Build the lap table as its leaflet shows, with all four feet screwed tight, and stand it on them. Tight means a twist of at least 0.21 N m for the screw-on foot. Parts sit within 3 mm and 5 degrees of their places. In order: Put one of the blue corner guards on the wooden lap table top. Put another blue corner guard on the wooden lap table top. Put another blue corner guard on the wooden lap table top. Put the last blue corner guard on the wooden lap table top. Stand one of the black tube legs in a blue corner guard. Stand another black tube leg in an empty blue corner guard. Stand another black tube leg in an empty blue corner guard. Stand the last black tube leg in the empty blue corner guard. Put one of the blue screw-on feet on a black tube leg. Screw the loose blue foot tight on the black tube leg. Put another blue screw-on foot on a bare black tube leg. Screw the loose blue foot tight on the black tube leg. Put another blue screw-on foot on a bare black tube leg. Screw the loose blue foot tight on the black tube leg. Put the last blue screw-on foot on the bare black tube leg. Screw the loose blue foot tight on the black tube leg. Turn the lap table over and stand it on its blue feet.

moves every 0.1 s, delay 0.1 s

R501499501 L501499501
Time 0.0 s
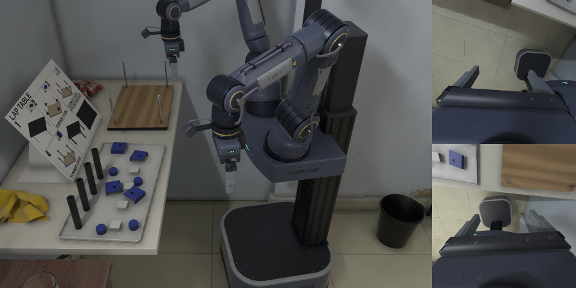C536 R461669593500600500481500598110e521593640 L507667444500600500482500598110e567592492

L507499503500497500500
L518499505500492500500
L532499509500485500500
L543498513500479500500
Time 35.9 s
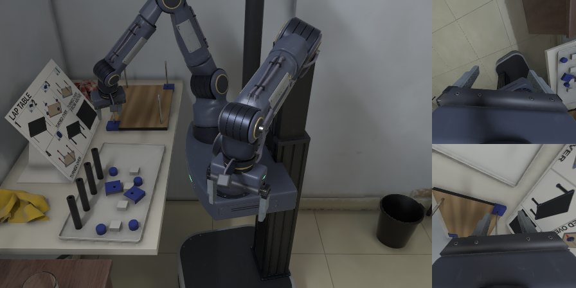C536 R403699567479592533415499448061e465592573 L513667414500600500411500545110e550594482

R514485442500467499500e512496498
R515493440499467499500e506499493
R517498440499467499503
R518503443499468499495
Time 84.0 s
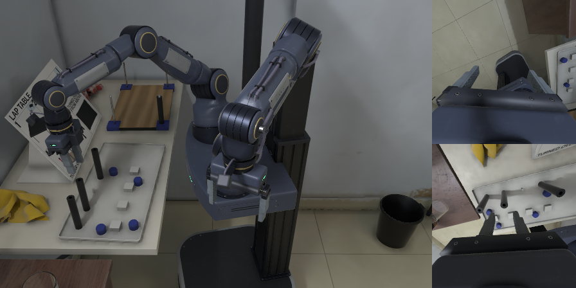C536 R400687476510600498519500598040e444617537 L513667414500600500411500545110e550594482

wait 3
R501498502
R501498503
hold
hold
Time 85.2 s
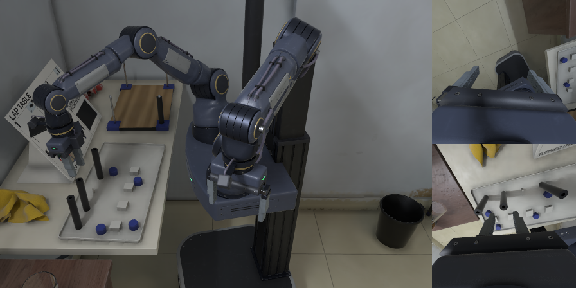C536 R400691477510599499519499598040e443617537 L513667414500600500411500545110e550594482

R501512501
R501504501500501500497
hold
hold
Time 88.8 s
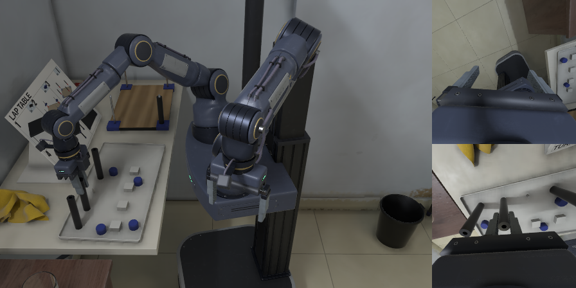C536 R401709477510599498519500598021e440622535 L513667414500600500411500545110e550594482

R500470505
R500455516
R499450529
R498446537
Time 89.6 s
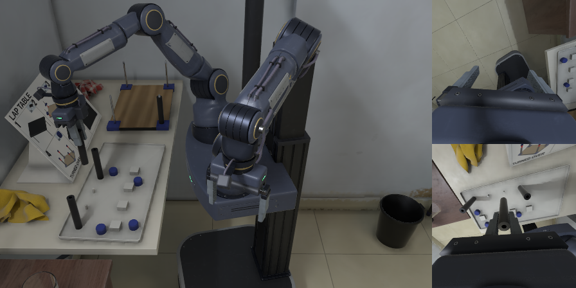C536 R400676498510600498519500598021e448605553 L513667414500600500411500545110e550594482

R496481563
R496489566
R496494565
R495497566
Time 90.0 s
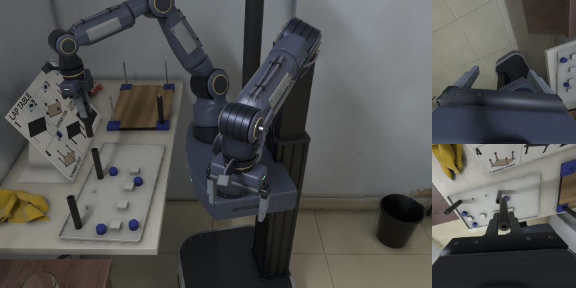C536 R399669523510600498519500598021e454598570 L513667414500600500411500545110e550594482

R496497567
R497497565
R497497566
R498496566501499500500
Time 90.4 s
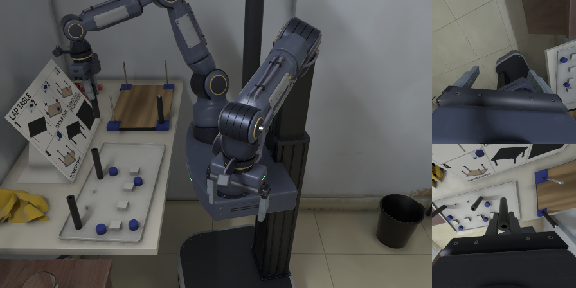C536 R399668550510600498519500598021e461594585 L513667414500600500411500545110e550594482

R499495567
R499496562
R498498560
R498501552
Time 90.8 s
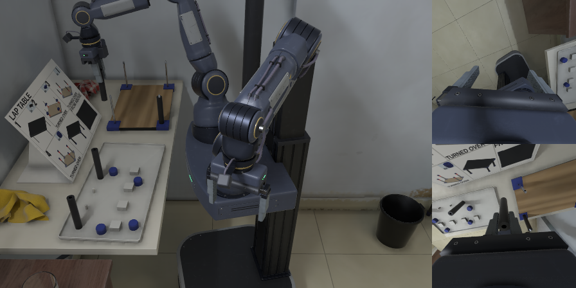C536 R399667577510600499518500598021e468593594 L513667415500600500411500545110e550594482

R498504543
R498508529
R499512517
R500509506
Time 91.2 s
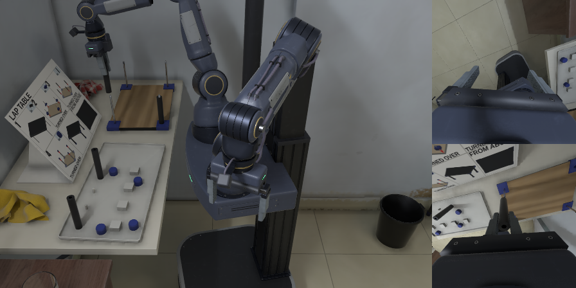C536 R399670593510600499518500598021e469594598 L513666415500600500411500545110e550594482

R501503502
hold
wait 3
R500499499
R500500498
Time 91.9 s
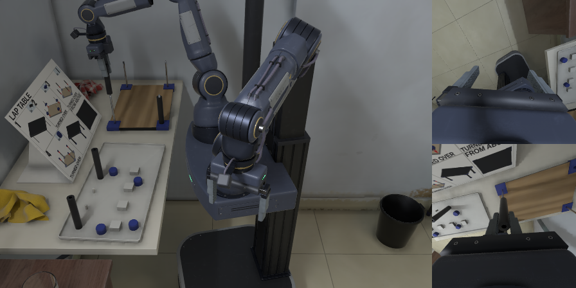C536 R399671594510600499518499598021e469594598 L513667415500600500411500545110e550594482

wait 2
R501499500
hold
R501500500
R503502500
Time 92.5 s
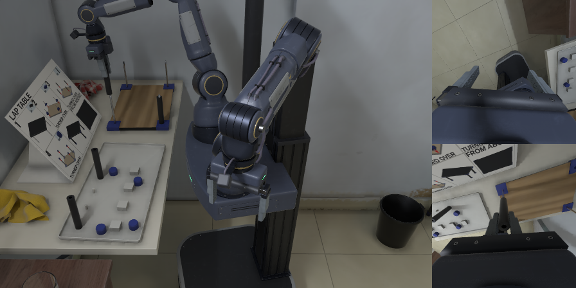C536 R399672593510600499518499598021e469594598 L513667415500600500411500545110e550594482

R503503500
hold
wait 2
R501501500
R501503500
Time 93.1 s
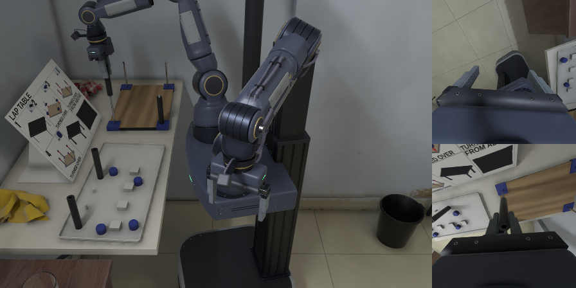C536 R399673593510600499518499598021e469594598 L513667415500600500411500545110e550594482

R501504500
R501504500
hold
hold
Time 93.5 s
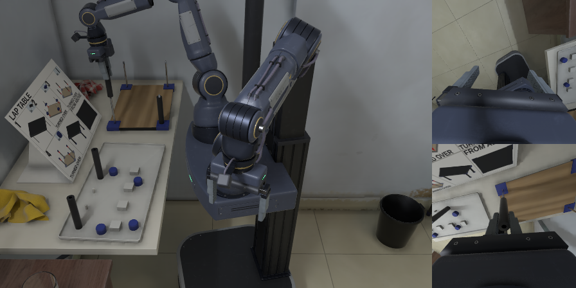C536 R399674593510600499518499598021e469594598 L513667415500600500411500545110e550594482

hold
R501512500
R501526500
R500539500
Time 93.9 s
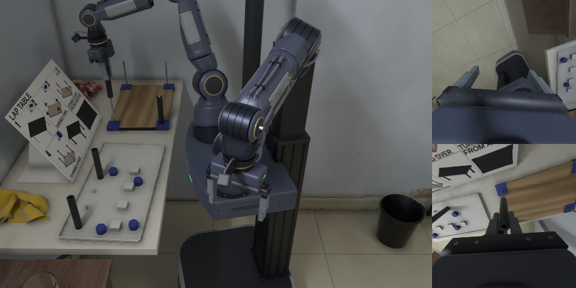C536 R399676593510600499518499598021e468594598 L513666415500600500411500545110e550594482

R500542501
R501544501
R501540501
R500530500
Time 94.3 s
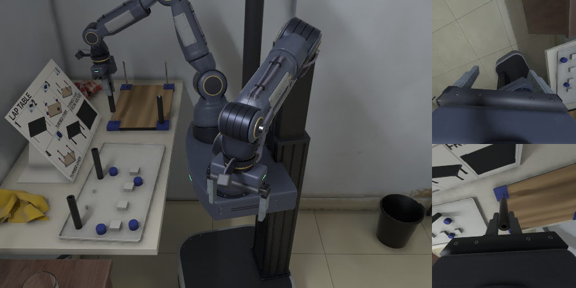C536 R399693593510599499518499598021e461597597 L513667415500600500411500545110e550594482

R500520500
R501514500
R501511500
R501506500
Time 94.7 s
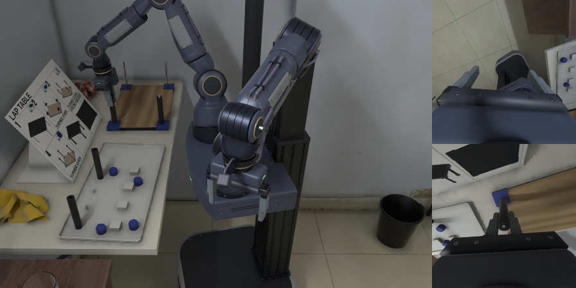C536 R399704593510599499518499598021e456599596 L513667415500600500411500545110e550594482

hold
hold
R501499500500500500515
hold
hold
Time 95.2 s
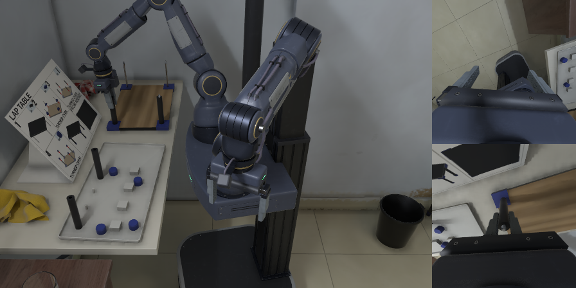C536 R399705593510600499518499598021e456599596 L513667415500600500411500545110e550594482

hold
hold
hold
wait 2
R501484500
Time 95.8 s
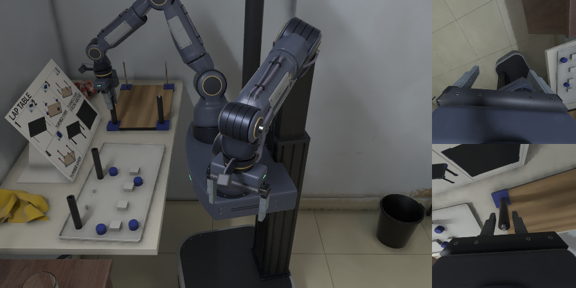C536 R399705593510600499518499598036e456599596 L513667415500600500411500545110e550594482

R501468499
R501452492500499501500
R502450481500498501504
R502463461500495503500
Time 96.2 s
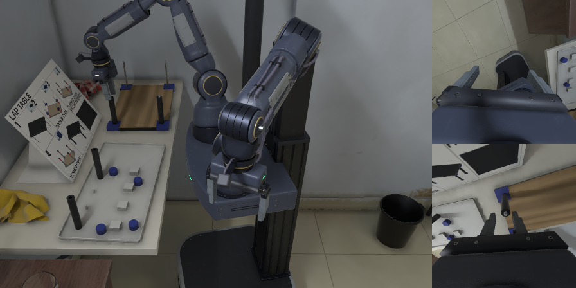C536 R399691591509600499517499599036e461596597 L513666415500600500411500545110e550594482

R502483442500493504500
R503496431500491505500
R503500429500491505500
R504499429500491505500
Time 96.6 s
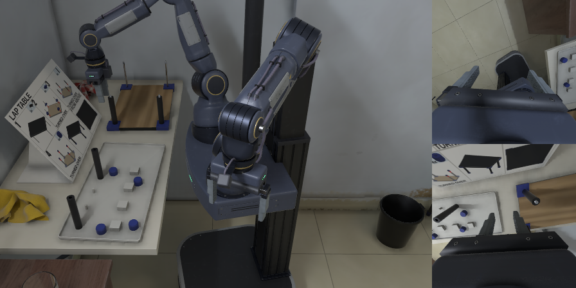C536 R399684568503600500507500600040e465594593 L513667414500600500411500545110e550594482

R503499429500492505500
R503498431499492505500
R503498431499491505504
R502498431499491506500
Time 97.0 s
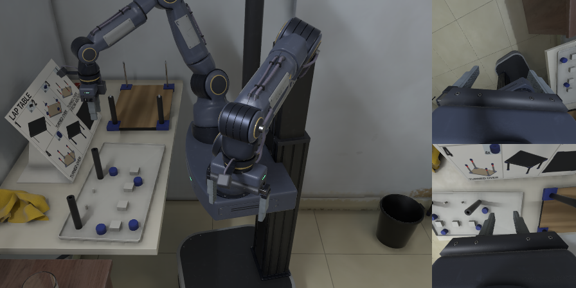C536 R399684539496600501495499600040e460595583 L513667414500600500411500545110e550594482

R501500430499491506500
R502503430498492505500
R503505429498492505504
R503507430498492505500
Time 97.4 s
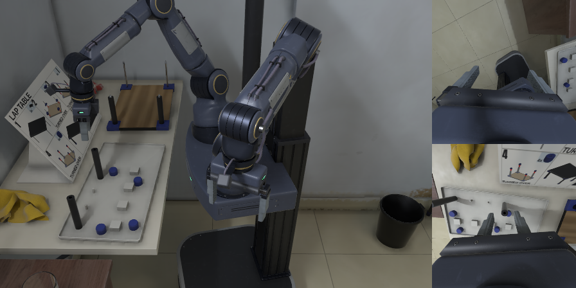C536 R398685510489599499483499599045e454598567 L513667414500600500411500545110e550594482

R502508433498491505497
R502509433498491505500
R503509431498491505500
R503509431497492505500
